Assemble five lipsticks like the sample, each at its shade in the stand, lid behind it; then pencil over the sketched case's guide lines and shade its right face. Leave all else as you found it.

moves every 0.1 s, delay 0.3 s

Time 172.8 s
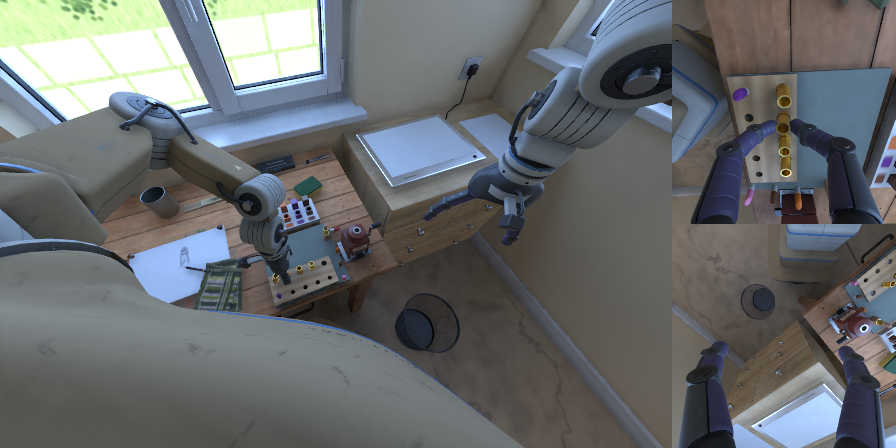C558 R566593306500600500408500538126t500426646i500574647e600513267 L466654306500600500464500593012t500514646i500485647e426556328

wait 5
L500489498
L500480498
L499476499
L499478502
L496482511
L493487521
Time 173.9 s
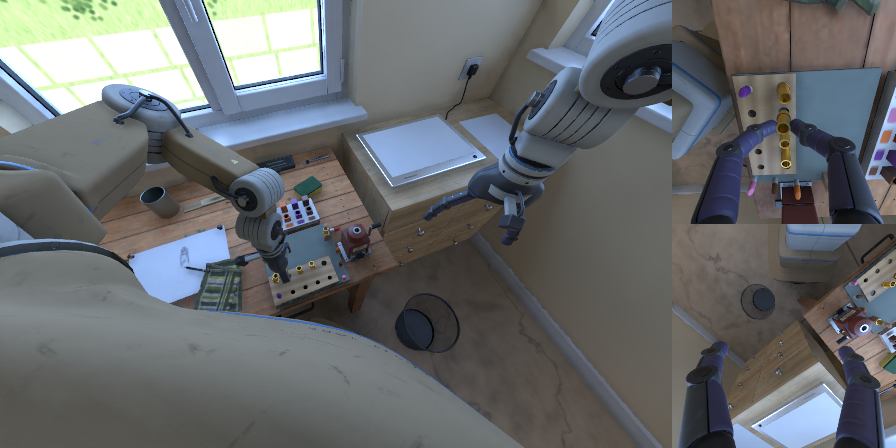C558 R566593306500600500408500538126t500426646i500574647e600513267 L465649306500600500464500593012t500514646i500485647e425554329

L491493528
L492498530
L492499531e488491497
L490498531
L490498530
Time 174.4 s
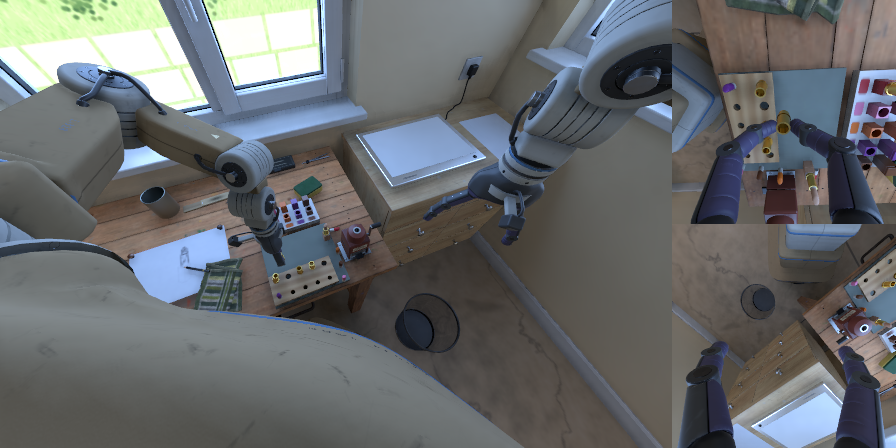C558 R565593306500600500408500538126t500426646i500574647e600513267 L462642316500600500464500593012t500514646i500485647e419547329

L489499529
L490498530
L491497531
L491498531
L490499531
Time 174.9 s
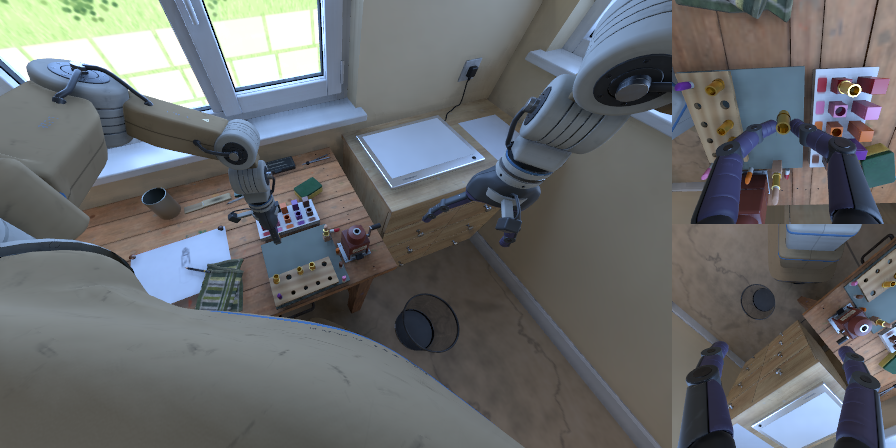C558 R566595306500600500408500538126t500426646i500574647e600514268 L458644332500600500464500593012t500514646i500485647e413545328

L490501529
L491502526
L495502516
L499501504
L500501499
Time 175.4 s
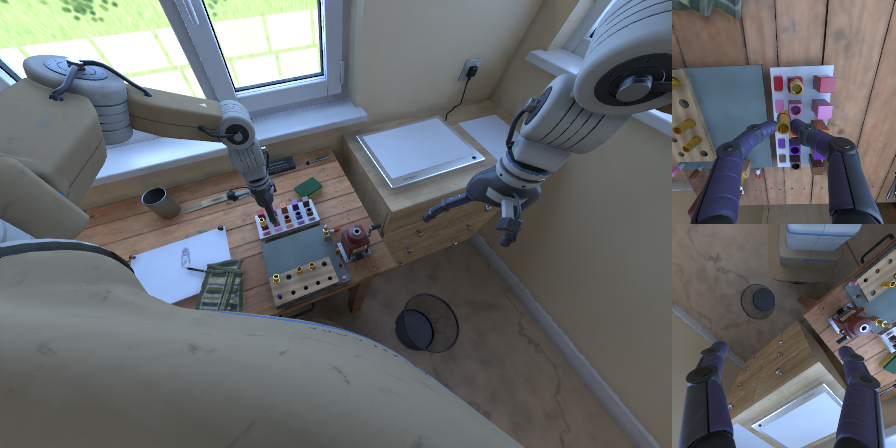C558 R566595306500600500408500538126t500426646i500574647e600514267 L452645351500600500464500593012t500514646i500485647e413544328

L501501498
L501501498
L501502499
L500502499
L500501498
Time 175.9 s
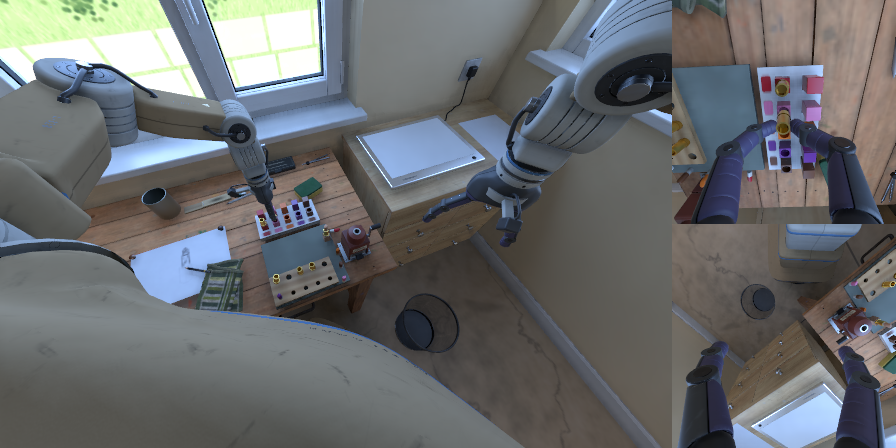C558 R566594306500600500408500538126t500426646i500574647e600514267 L451646354500600500464500593012t500514646i500485647e415545328

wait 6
L501498498
hold
hold
hold
L500498499
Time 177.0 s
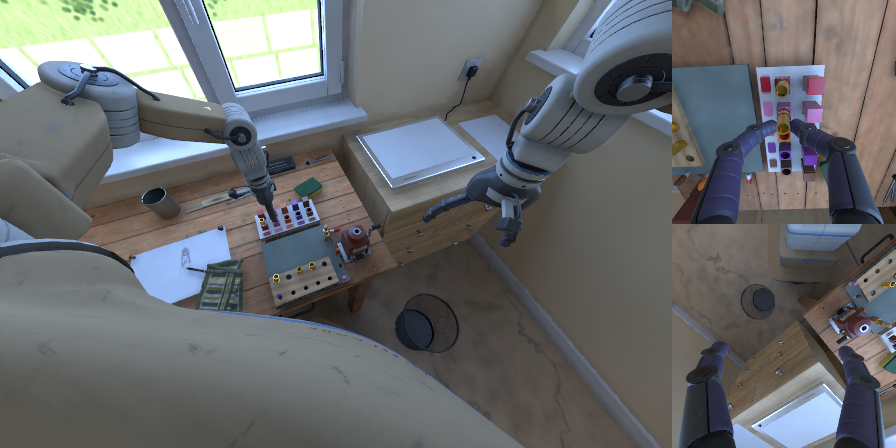C558 R566595306500600500408500538126t500426646i500574647e600514267 L451648353500600500464500593012t500514646i500485647e415546328

hold
L500499499
L501501499
L501502499
L500502499
L500502499
L501502499
L501502499
L500503499
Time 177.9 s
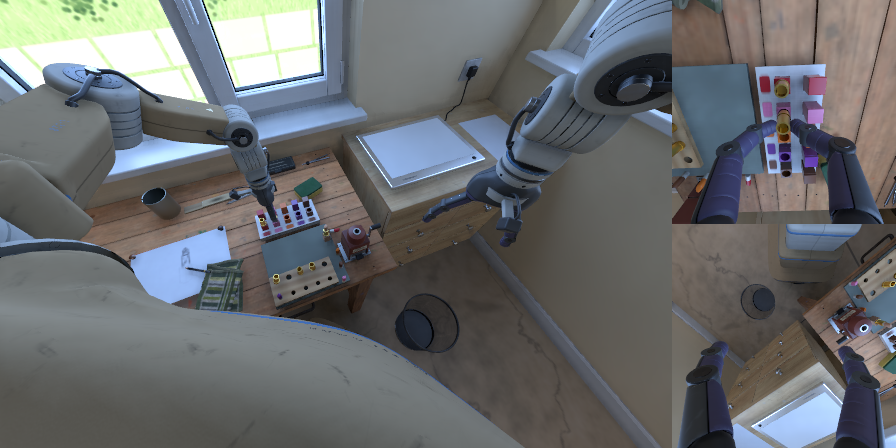C558 R566595306500600500408500538126t500426646i500574647e600514267 L451649354500600500464500593012t500514646i500485647e415547328

L500503498
L500503498
L500498499i500507498
Lt500496499
Li500508497
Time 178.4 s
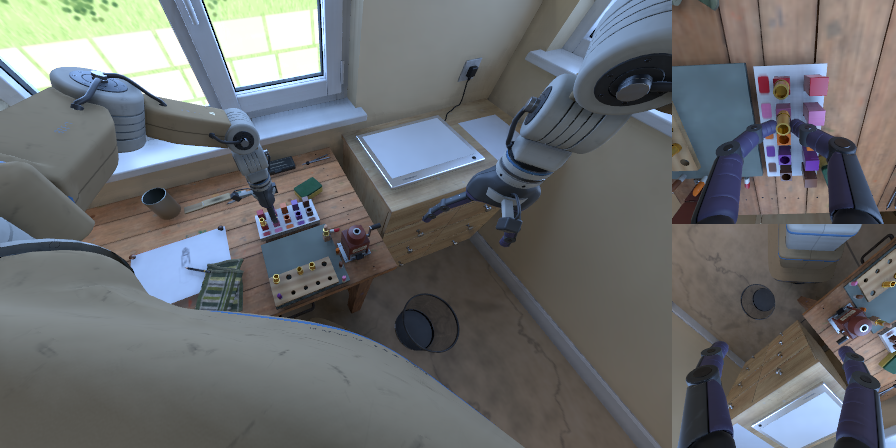C558 R566595306500600500408500538126t500426646i500574647e600514268 L451651354500600500464500593012t500514646i500486647e416548328

hold
hold
hold
L500498498t500494498i500509497
Lt500490496i500514494
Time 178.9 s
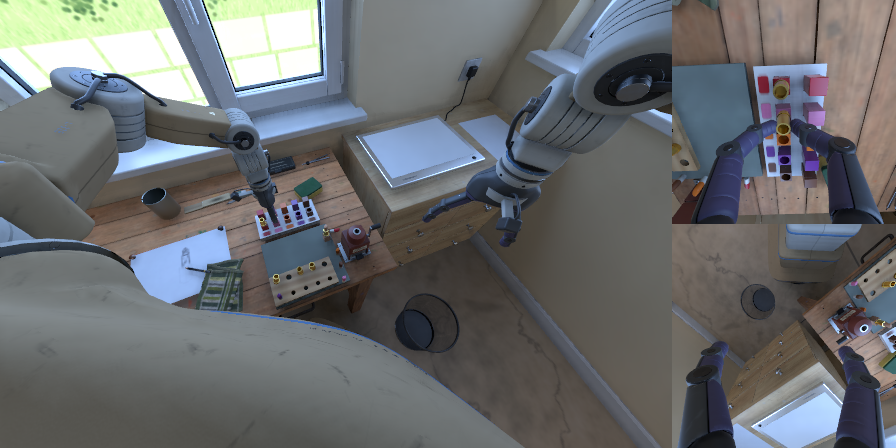C558 R566595306500600500408500538126t500426646i500574647e600514267 L451651354500600500464500593012t500514646i500486647e416548328

L499498498t500489495i500516493
L499499498
L500501498i500516493
L501501498i500517493
L500501498t500489496i500518493
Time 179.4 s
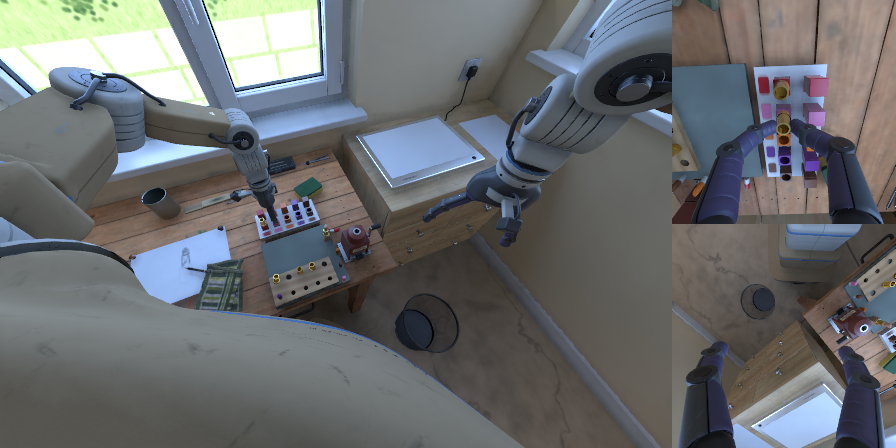C558 R566594306500600500408500538126t500426646i500574647e600514267 L451651354500600500464500593010t500513646i500486646e416548328

L500502498t500488495i500520491
L500503498
L500503498i500519492
L499503499
L499504499
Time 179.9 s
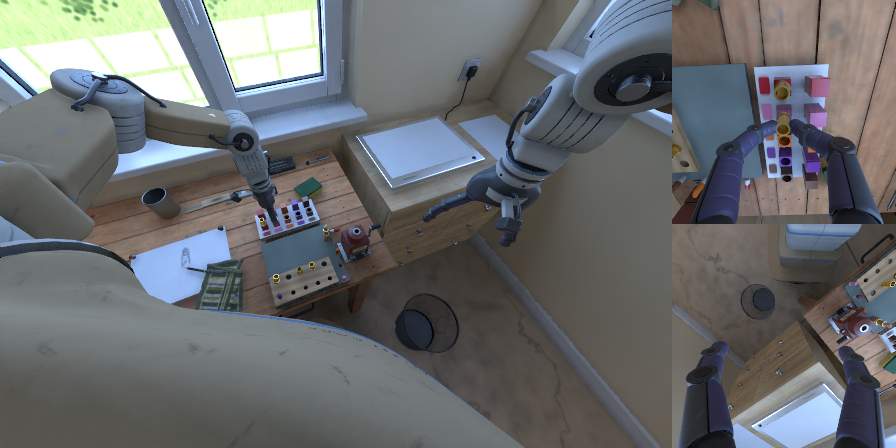C558 R566595306500600500408500538126t500426646i500574647e600514268 L451651354500600500464500593010t500513645i500486646e416548328

hold
L500502498500501500500
hold
hold
L500498499
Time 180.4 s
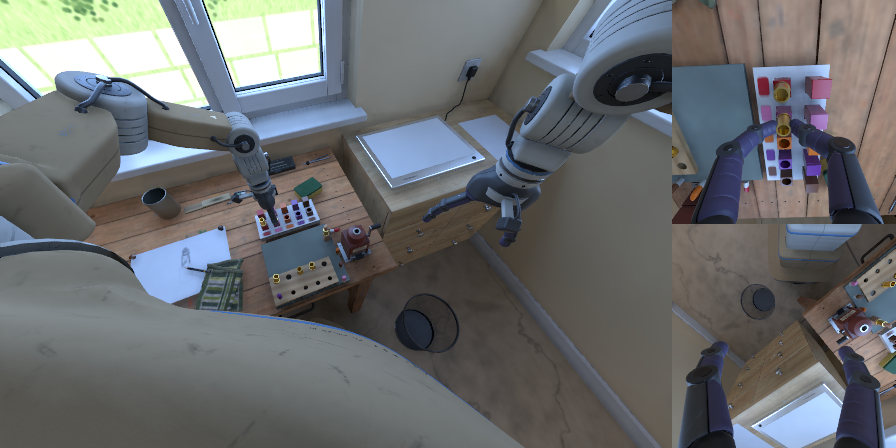C558 R566595306500600500408500538126t500426646i500574647e600514268 L451653354500600500464500593009t500513645i500487646e416549328

hold
hold
hold
hold
hold
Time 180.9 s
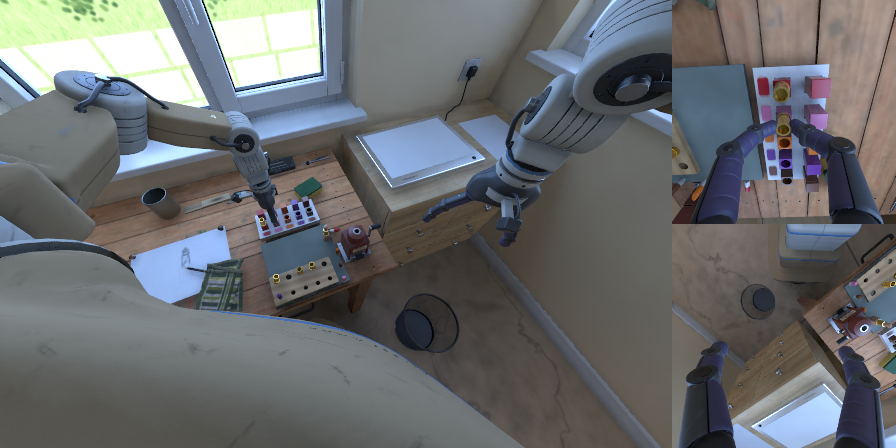C558 R566595306500600500408500538126t500426646i500574647e600514268 L451652354500600500464500593010t500513645i500487646e416549328

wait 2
Li500518492
Lt500494498i500509497
Lt500501500i500500501
Lt500502500i500498500
Lt500504500i500496500
hold
L501498498
Lt500501500
Lt500502500
Li500499500
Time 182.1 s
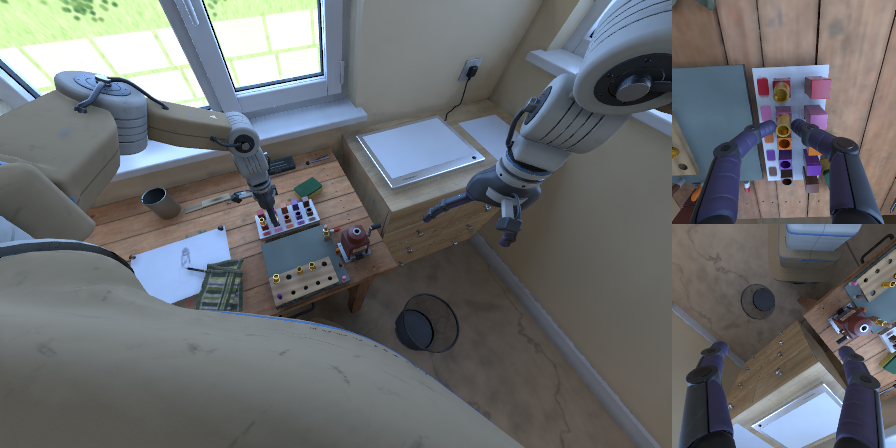C558 R566595306500600500408500538126t500426646i500574647e600514268 L451653354500600500465500593017t500517646i500483646e416549328

hold
L500498499
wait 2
L500494498
L500487498
L502482495
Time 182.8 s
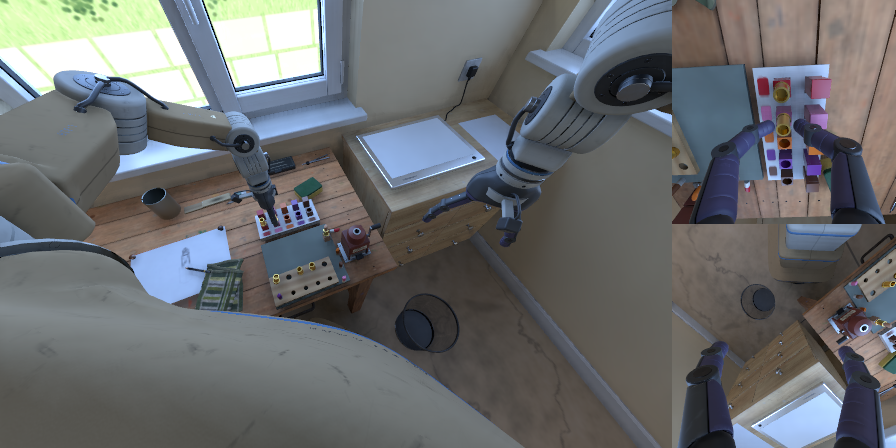C558 R566594306500600500408500538126t500426646i500574647e600514267 L451652354500600500465500594021t500519646i500481646e416549328

L505482490
L509486483
L513493475
L516497470
L517499468
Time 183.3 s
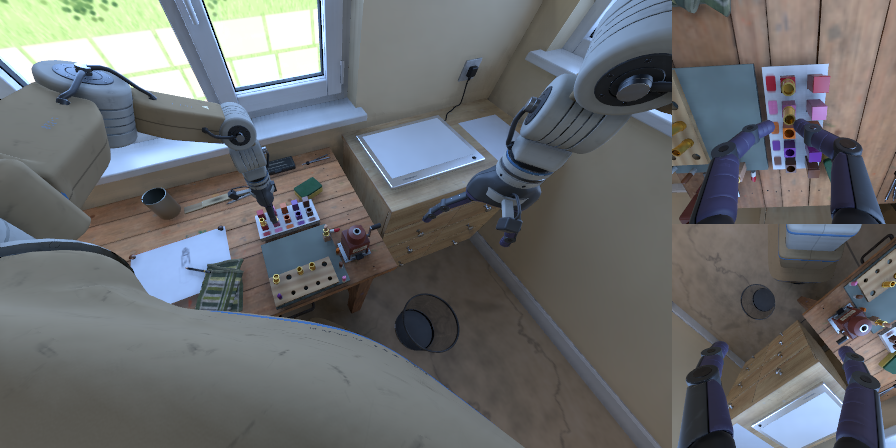C558 R566594306500600500408500538126t500426646i500574647e600514267 L452646351500600501465500594021t500519646i500481646e414545328

L516498468
L516498469
L517498470
L517499469
L518499469
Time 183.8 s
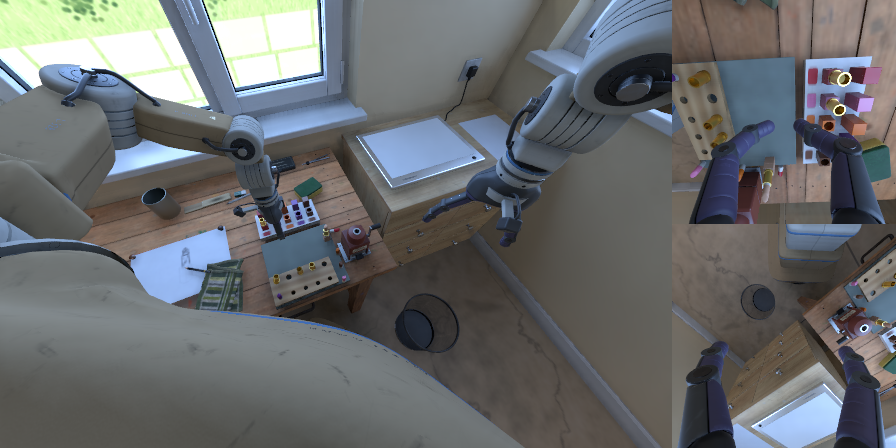C558 R566595306500600500408500538126t500426646i500574647e600514268 L460645335500600501464499593021t500519646i500481646e415546328

L517499469e521503504
L516499470
L516500470
L514505474
L510511481
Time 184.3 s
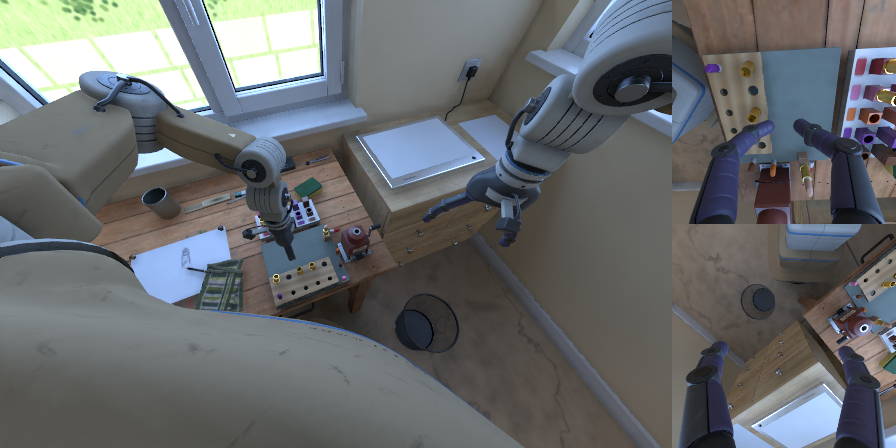C558 R559596307500600500407500536126t500426646i500574647e595516269 L463646319500600501463499593021t500519646i500481646e417551328

L505512490
L501508496
L500505499
L500504499
L500504499
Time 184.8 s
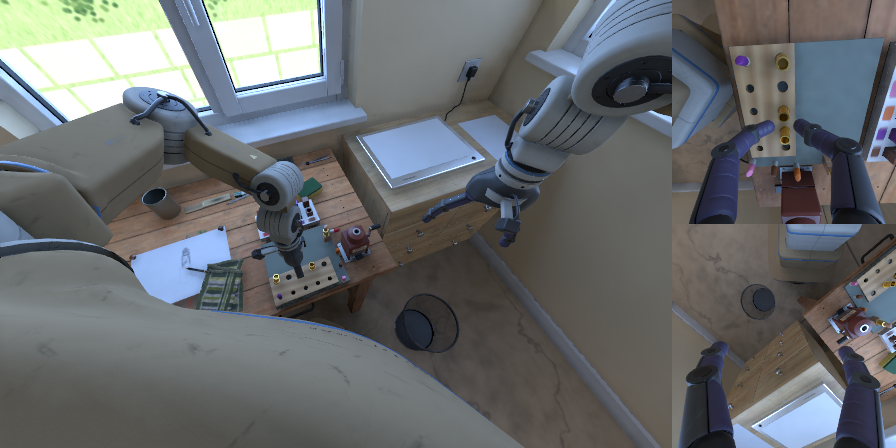C558 R561598306500600500407500537126t500426646i500574647e596517269 L470652309500600500463500593021t500519646i500481646e427558328

L500504499
hold
hold
L500499499
L500502499
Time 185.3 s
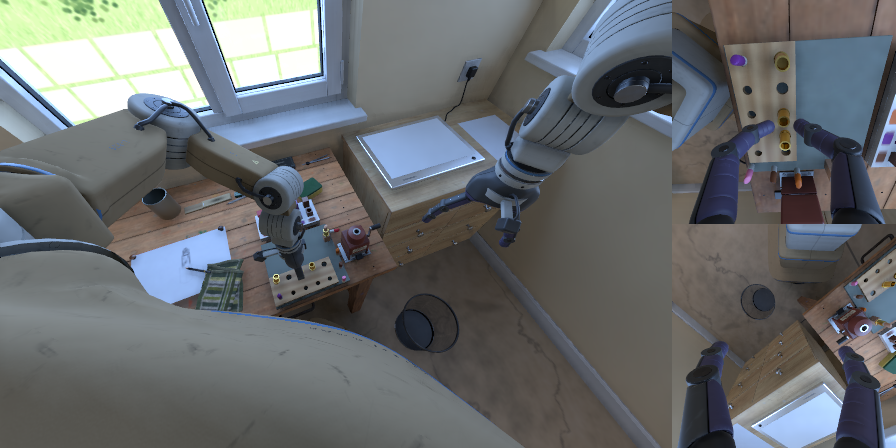C558 R559596307500600500407500536126t500426646i500574647e595516270 L468654309500600500463500593021t500519646i500481646e426558328

L500505499
L500505499
L500504499
L500503499
L501503499
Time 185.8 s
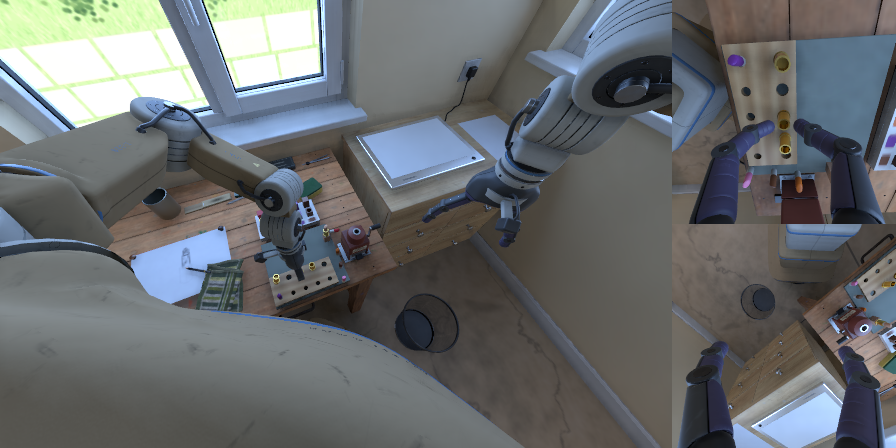C558 R559596307500600500407500536126t500426646i500574647e595516270 L468656309500600500463500593021t500519646i500481646e426559327

L500503499
L500503499
hold
hold
hold
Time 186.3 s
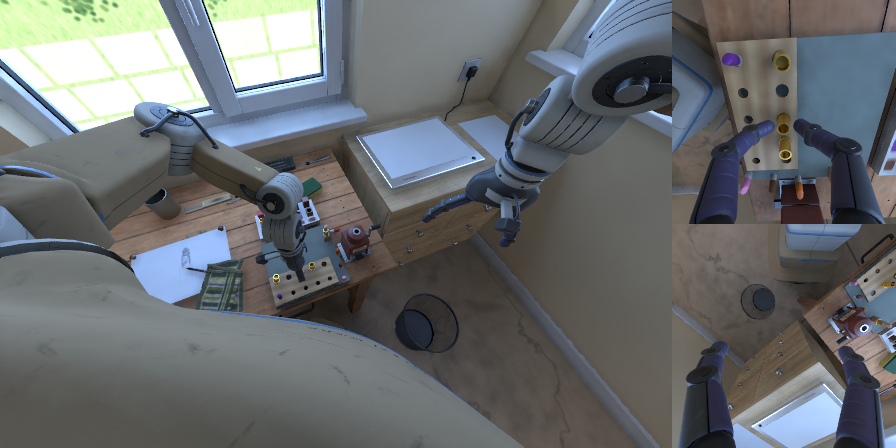C558 R559596307500600500407500536126t500426646i500574647e595516270 L468659309500600500463500593021t500519646i500481646e426561327

Lt500496500i500505500
hold
Lt500496500
Lt500496500i500505500
Lt500499499i500503499
Lt500496498i500508497
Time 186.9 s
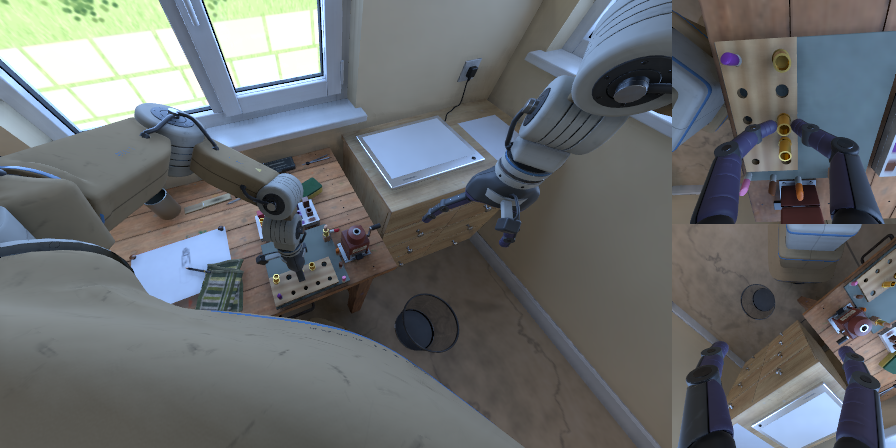C558 R559596307500600500407500536126t500426646i500574647e595516270 L468659309500600500463500593015t500516646i500485647e426562327

Lt500496498i500508496
Lt500494498i500508497
hold
hold
L500497499
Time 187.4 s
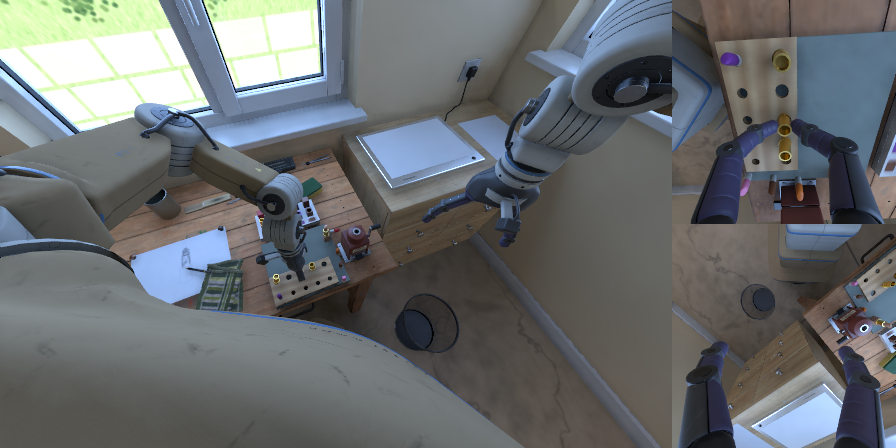C558 R559596307500600500407500536126t500426646i500574647e595516270 L468659309500600500463500593012t500515646i500487646e426562327

L500496499
L501496499
L501496499
L501496499
L500496499
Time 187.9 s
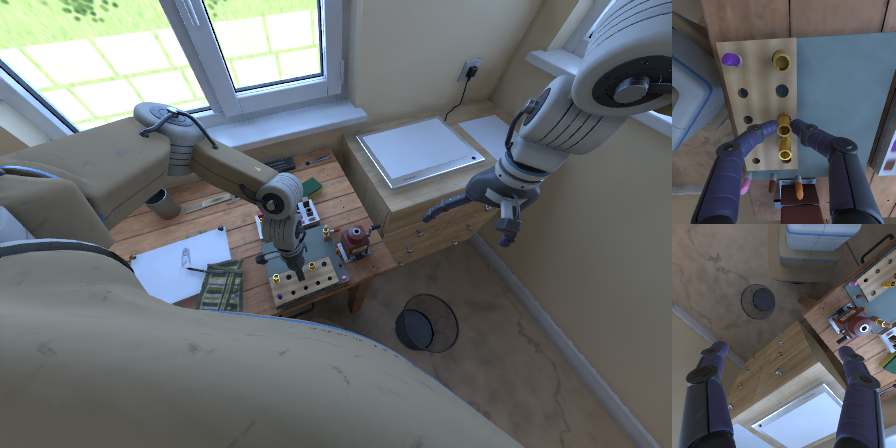C558 R559596307500600500407500536126t500426646i500574647e595516270 L468658309500600500463500593012t500515645i500486646e426561327

hold
hold
hold
hold
L500489499
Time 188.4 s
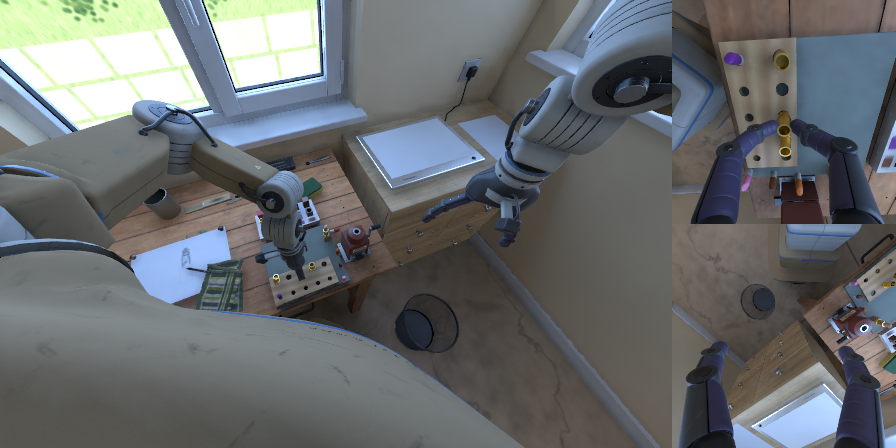C558 R559596307500600500407500536126t500426646i500574647e595516270 L468657309500600500463500593012t500515645i500486646e426560327

L499480499
L499477498
L499478500
L497482510
L493488521
L490493528
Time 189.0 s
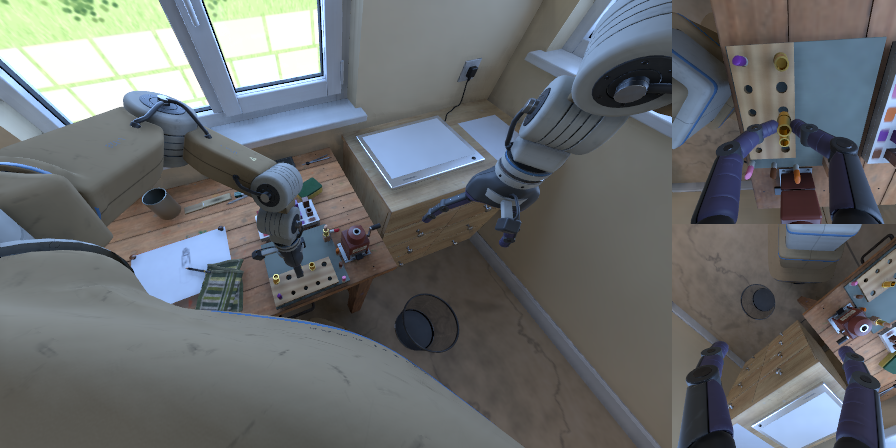C558 R559596307500600500407500536126t500426646i500574647e595516270 L468652309500600500463500593012t500515645i500486646e425557328

L490496530
L490498530e489491500
L490498530t500497499i500505498
L490498530
L490498530
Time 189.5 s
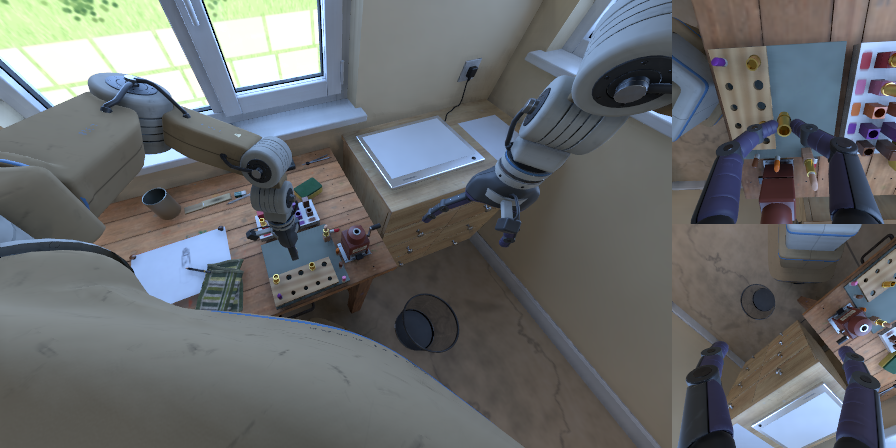C558 R559596307500600500407500536126t500426646i500574647e595516270 L465646319500600500463500593012t500515645i500486646e418551328

L490498530
L490498531
L490499531
L490499530
L491500529
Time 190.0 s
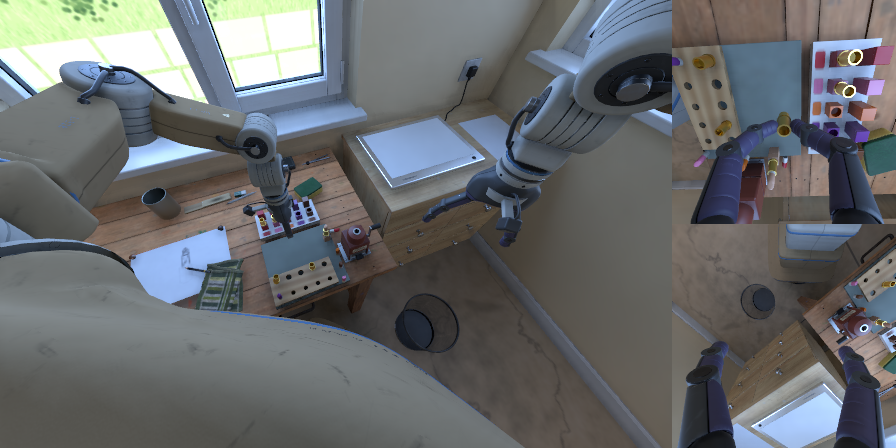C558 R566595306500600500408500538126t500426646i500574647e600514268 L466644337500600500465500594012t500515646i500486646e420546330

L492502527
L495503517
L499502505t500496499i500506498
L501501499i500507498
L501501498
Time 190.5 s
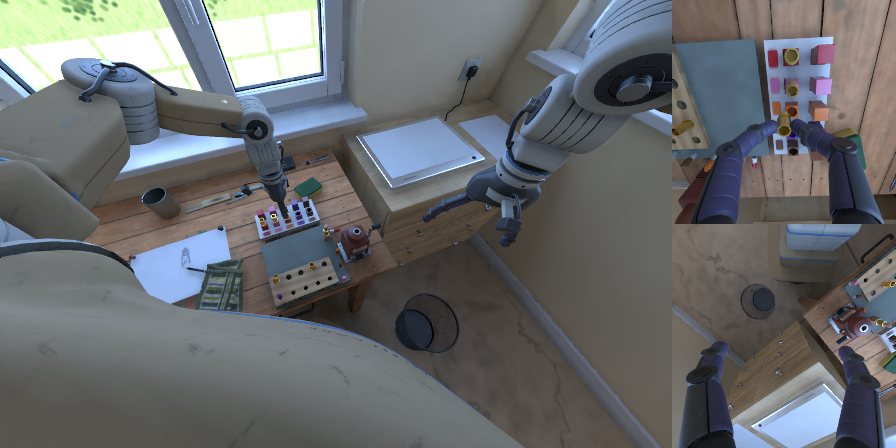C558 R566595306500600500408500538126t500426646i500574647e600514267 L460645355500600499465501594012t500515646i500486646e422546330

L501502498i500505498
L501502498t500497499i500504499
L501501498
L500501498
hold
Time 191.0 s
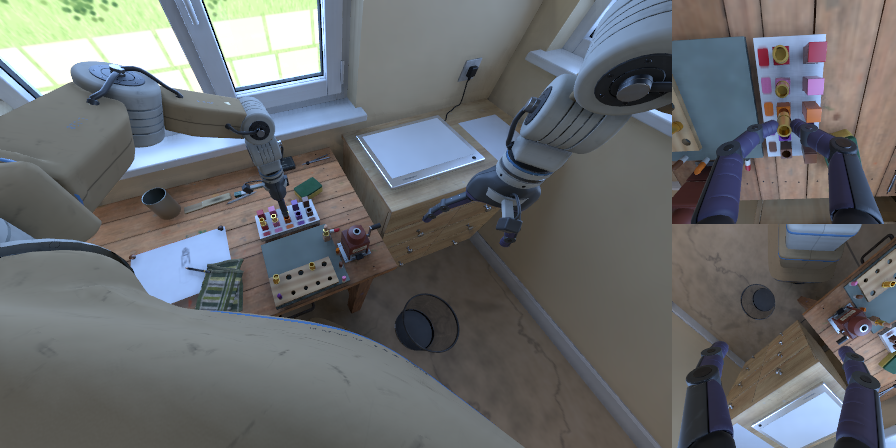C558 R566595306500600500408500538126t500426646i500574647e600514267 L460647357500600500465500594012t500515646i500486646e423547330

hold
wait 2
L500499498
L499500498
L499501499
L500501499
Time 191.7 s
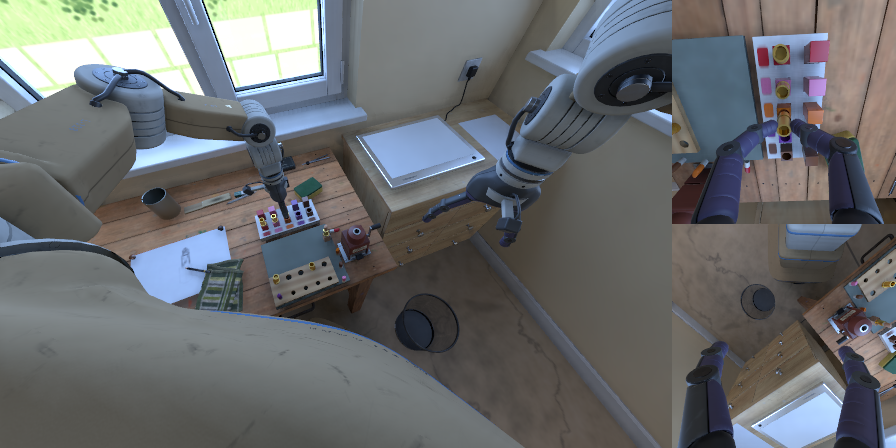C558 R566595306500600500408500538126t500426646i500574647e600514267 L460648357500600500465500594012t500515646i500486647e423547330

L501501498
L501502498
L500502498
L500502499
L500502499
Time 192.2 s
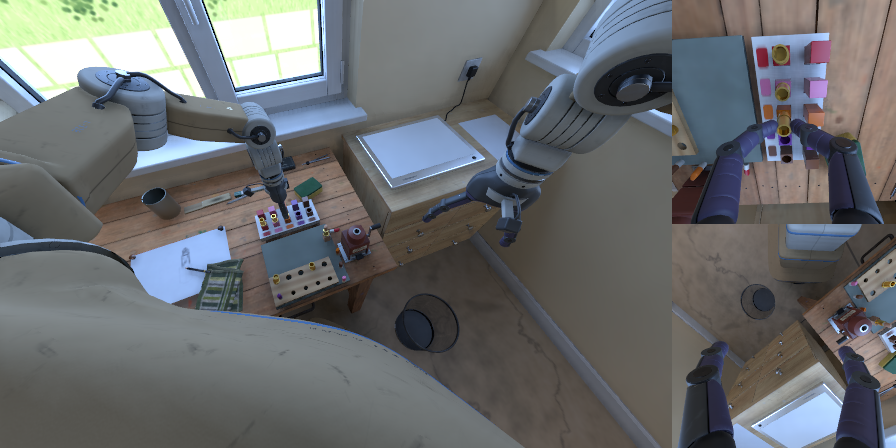C558 R566595306500600500408500538126t500426646i500574647e600514267 L460649357500600500465500594012t500515646i500486647e424548330

L501502498
L500503498
L500503498i500506498
L500503498t500497499
L500502499t500496499i500506498
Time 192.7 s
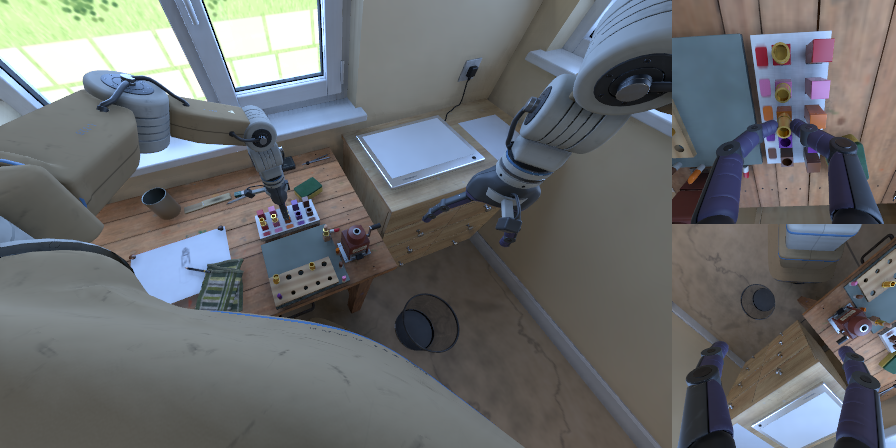C558 R566595306500600500408500538126t500426646i500574647e600514268 L460651357500600500465500594012t500515646i500486647e424549330

L500502499i500505498
L501501499t500498499i500503499
Lt500499500i500502500
L501499498
hold
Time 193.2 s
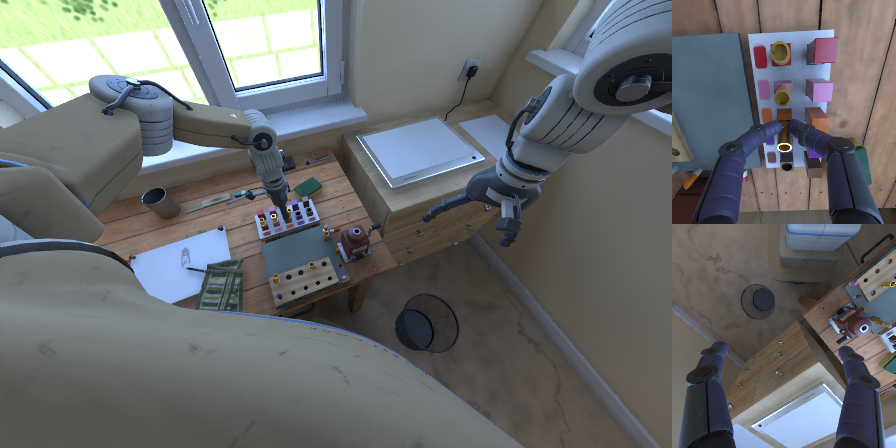C558 R566595306500600500408500538126t500426646i500574647e600514268 L459653357500600500465500593004t500512645i500490645e425551330

Lt500498499i500502499
L501498499t500499500i500501500
L501497499t500501500i500499500
L501496499t500503500i500498500
L501495499t500505500i500496500
L501495499t500501500i500499500
L501496499t500502500i500497500
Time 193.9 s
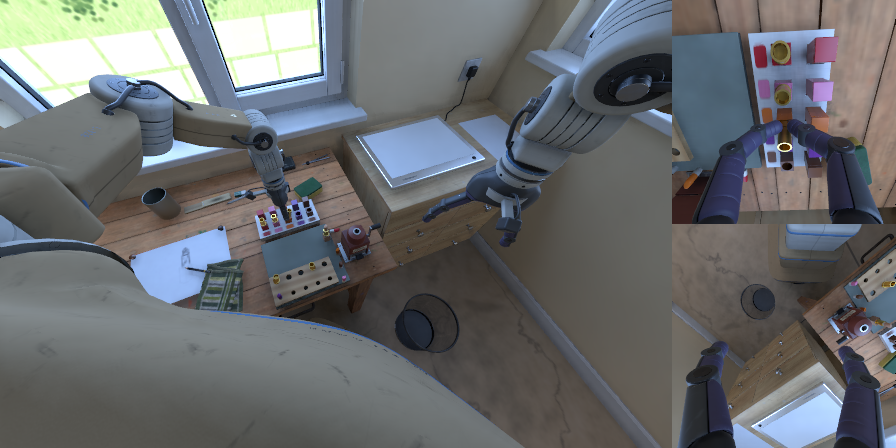C558 R566595306500600500408500538126t500426646i500574647e600514268 L460653357500600500465500594005t500512645i500490645e425551330

L500496499t500503501i500495501
L500497499t500504501i500494501
Li500495501
Lt500502500
hold
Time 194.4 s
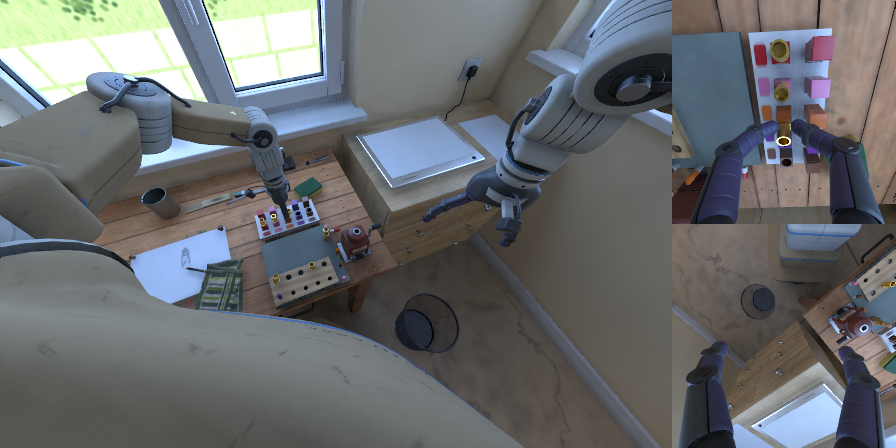C558 R566595306500600500408500538126t500426646i500574647e600514267 L460652357500600500465500594013t500516645i500487645e425550330

L501498499
L503498499i500499500
L504497499
L505497500
L505497500
L505498500
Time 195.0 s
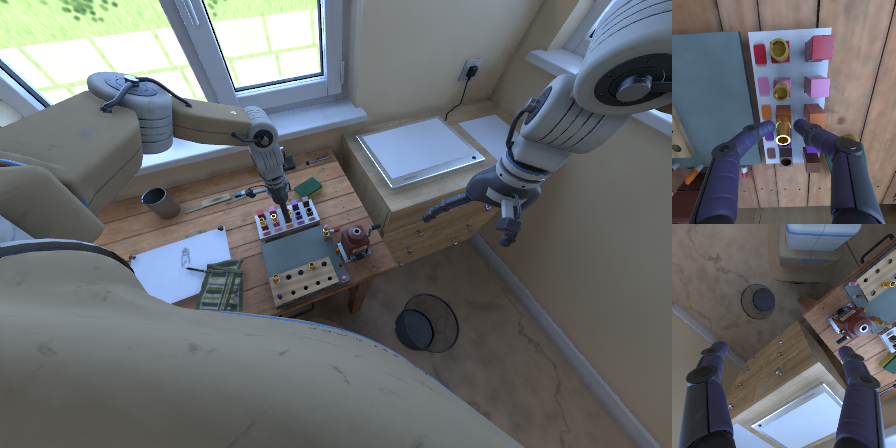C558 R566595306500600500408500538126t500426646i500574647e600514267 L460651357500600500465500594021t500519646i500482646e425550330

L504498500500499500500
hold
hold
hold
Lt500496500i500504500
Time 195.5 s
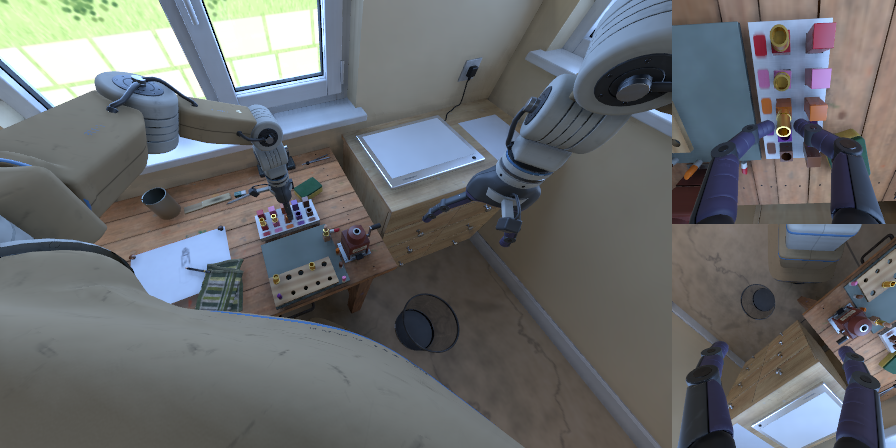C558 R566595306500600500408500538126t500426646i500574647e600514267 L463651358500600500464500593022t500519646i500481646e427550330

hold
Lt500496500i500504500
Lt500496500i500505500
Lt500496500
Lt500499499i500502499
Lt500496498i500507497
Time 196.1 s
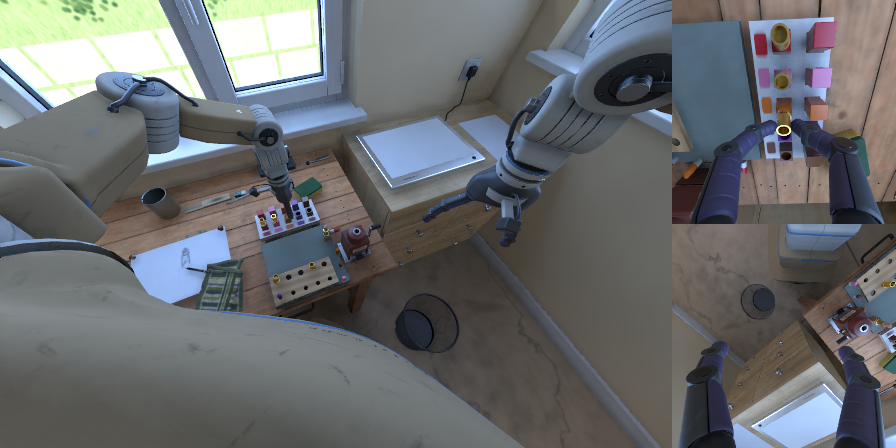C558 R566595306500600500408500538126t500426646i500574647e600514267 L463651358500600500464500593014t500515646i500485647e427550330

hold
Lt500495498
Li500507498
hold
hold
L499498497
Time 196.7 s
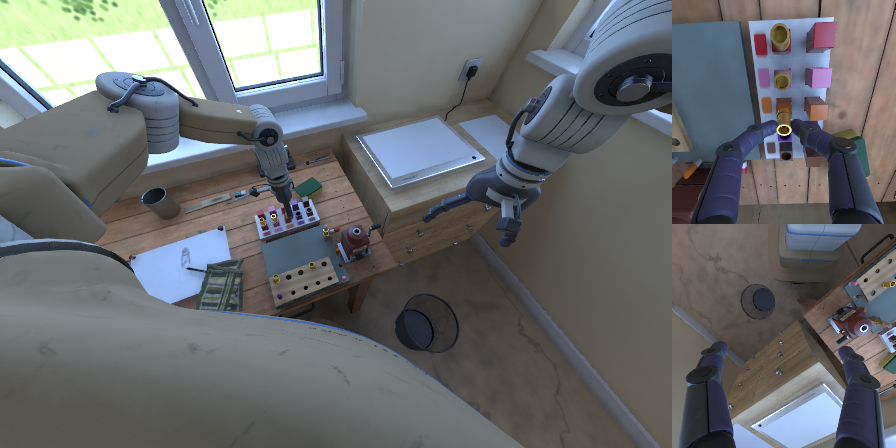C559 R566595306500600500408500538126t500426646i500574647e600514267 L463651358500600500464500593012t500514646i500486646e427550330

L498498497
L497498497
L497499498
L497499498
L497498497
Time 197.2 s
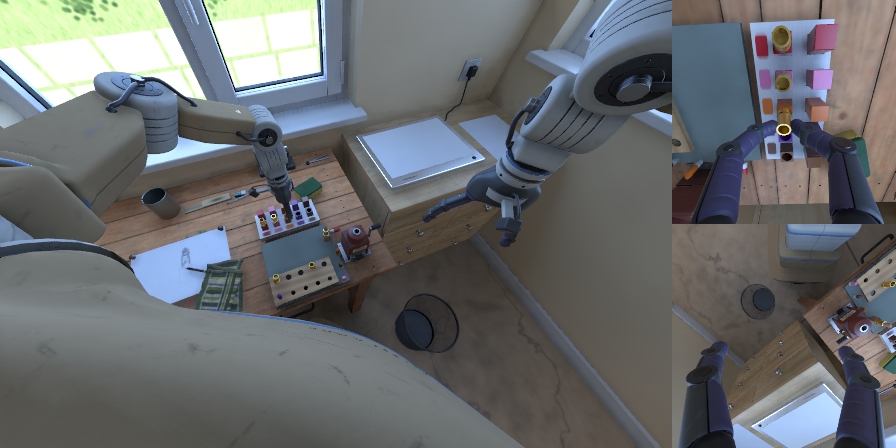C559 R565595306500600500408500538126t500426646i500574647e600514267 L462651357500600500464500593011t500514645i500487646e427550330

L497498497
L498498497
hold
hold
hold
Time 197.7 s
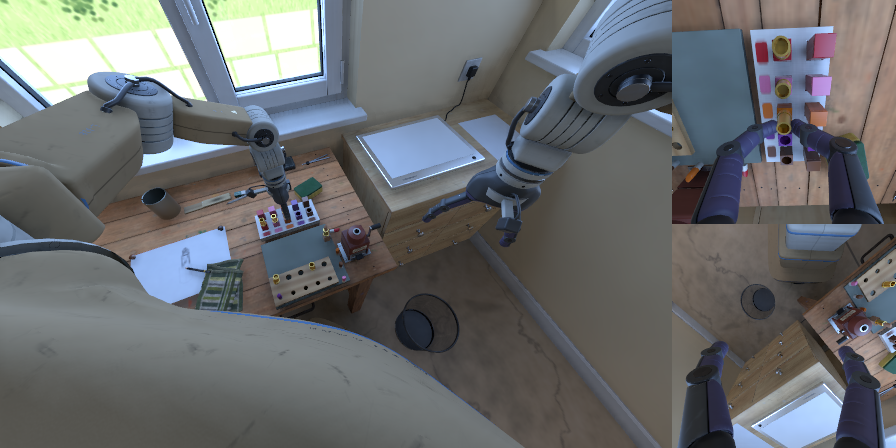C558 R566595306500600500408500538126t500426646i500574647e600514267 L461651357500600500464500593011t500514645i500487646e425550330

Lt500497500i500504499
L499499498t500501500i500501500
Lt500502500i500498500
Lt500503500i500496500
L500498499i500497500
hold
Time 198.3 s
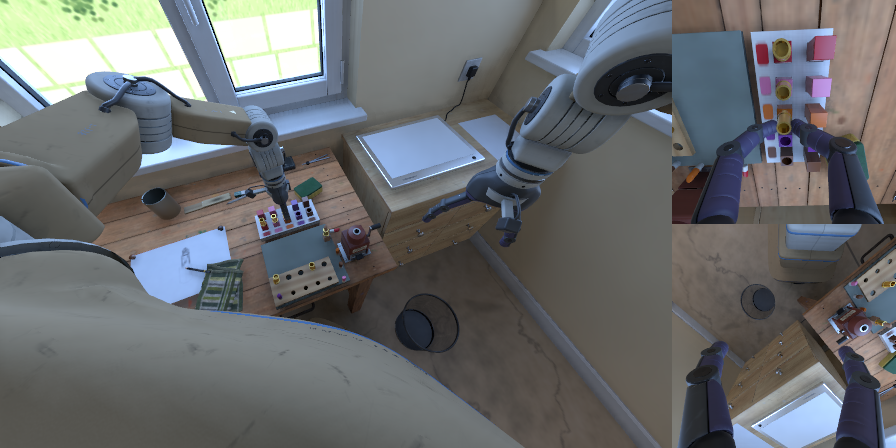C558 R566595306500600500408500538126t500426646i500574647e600514267 L460651357500600500464500593012t500515646i500486647e424550330

Lt500501500i500498500
Lt500501500
L500494499
L500488498t500501500
L499484498
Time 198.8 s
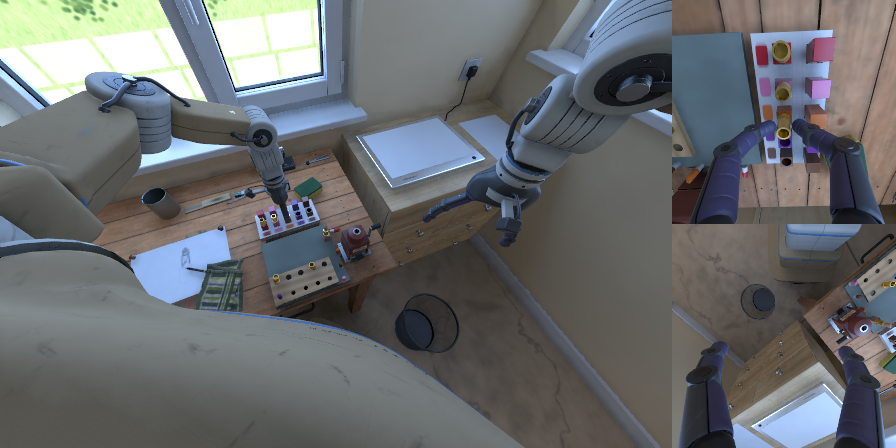C559 R566595306500600500408500538126t500426646i500574647e600514267 L460651357500600500464500593018t500518646i500483647e424550330

L500485498e501490502
L500490498
hold
hold
hold
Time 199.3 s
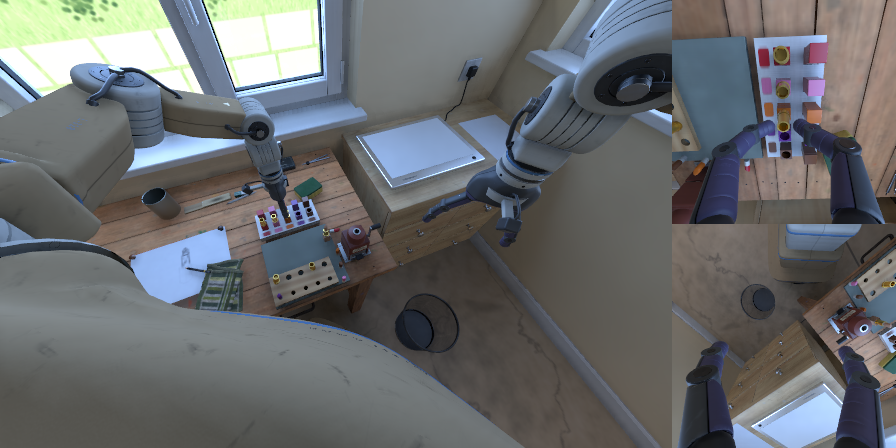C558 R565594306500600500408500538126t500426646i500574647e600514267 L460646357500600500464500593021t500519646i500482647e423546330

L502498499t500495500i500505500
L503499500
L504500500t500495500i500505500
Lt500495500i500505500
L502499498t500495500i500505500
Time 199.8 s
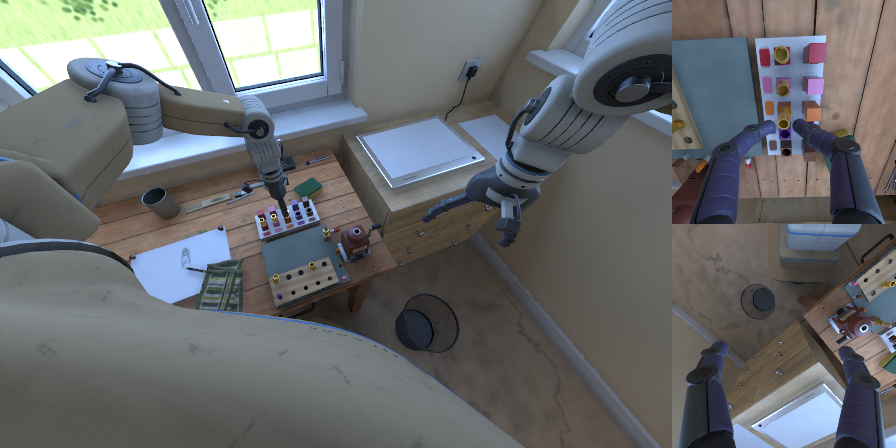C558 R566595306500600500408500538126t500426646i500574647e600514267 L460645357500600500464500593017t500517646i500484647e423546330

Lt500495500i500505500
Lt500495500i500505500
Lt500495500i500505500
Lt500499499i500503499
L500500499t500494497i500509496
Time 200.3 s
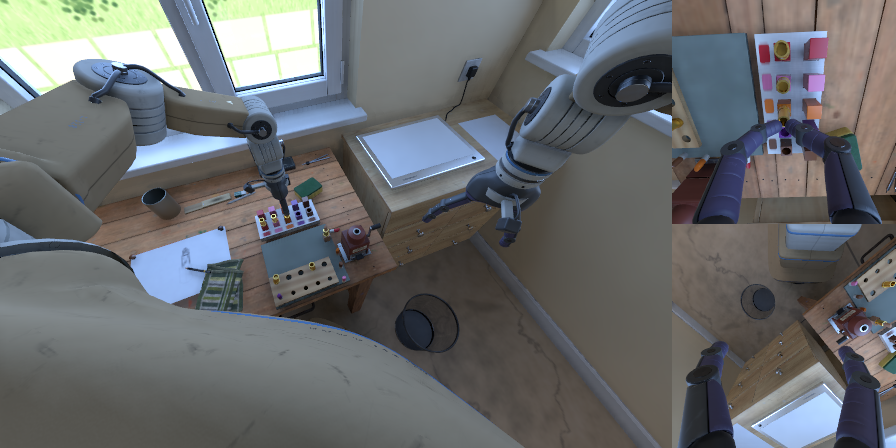C558 R566595306500600500408500538126t500426646i500574647e600514267 L461646357500600500464500593003t500510646i500490647e424546330

L500503499t500490496i500515493
L500503498t500488495i500517492
L499502498
L498503498
L498503497
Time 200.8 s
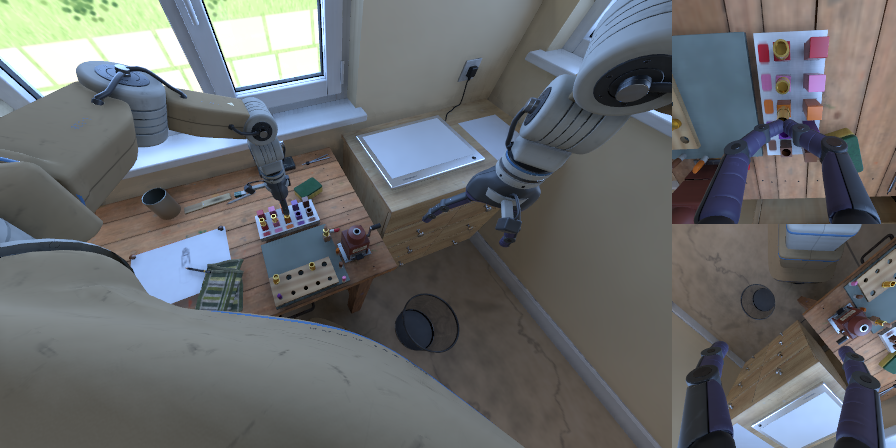C558 R566595306500600500408500538126t500426646i500574647e600514268 L461647357500600500464500593000t500505645i500494646e424547330

L499503497
L499504497
L499504497
L499503497
L500503498
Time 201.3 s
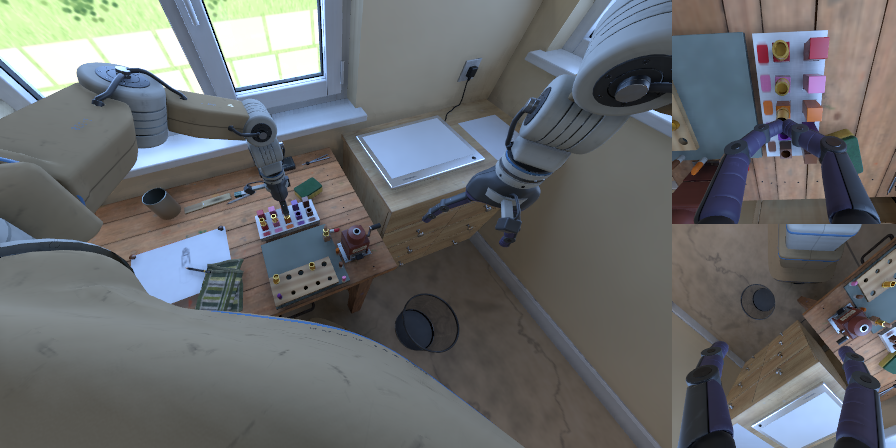C558 R559596307500600500407500536126t500426646i500574647e595516270 L453649356500600500462500593000t500505645i500494646e418548329

L500504498
hold
L500498498
hold
L500499498
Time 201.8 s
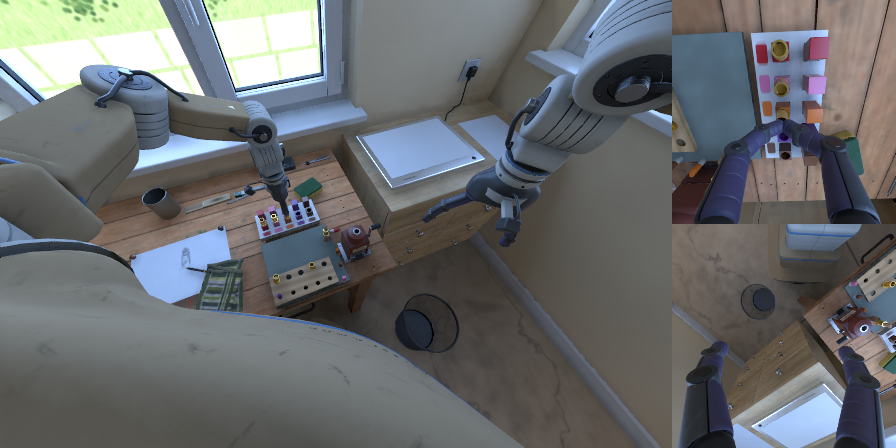C558 R561598306500600500407500537126t500426646i500574647e596517269 L455652356500600500462500593000t500505645i500494646e420551328

hold
hold
hold
L503492493t500491496i500515493
L506485486t500492496i500514493
